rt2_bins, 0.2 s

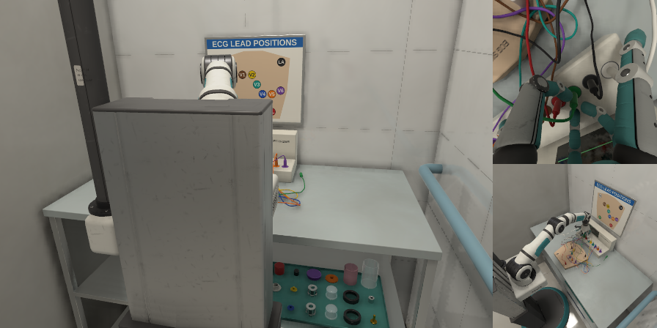R 755 209 79, 0 1 -100, 100 0 0, 21, tips 0 -19 134, 105 -34 136, 10 14 133, -11 15 133, -113 -37 129. Base. Camera -580 -215 570, 91 23 -35, 23 -97 -3

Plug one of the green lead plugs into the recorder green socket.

0 127 127 135 128 128 128 224 128 129 128 129 128 128 128 128 128 128 127 127 128 128 128 128 128 128
